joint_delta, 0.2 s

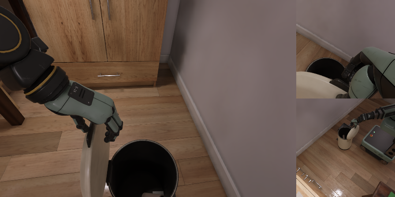R joints -54 83 26 26 -30 -68 67, 409 369 597, -7 1 -100, 99 -10 -7, 36, tips 15 21 124, 21 72 125, 4 72 125, -12 72 122. Torso joints 352. Camera 473 155 900, 16 70 -70, 99 -15 7

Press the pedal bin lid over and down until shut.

R512503503503513497483499t500500500i500500500m500500500r500500500
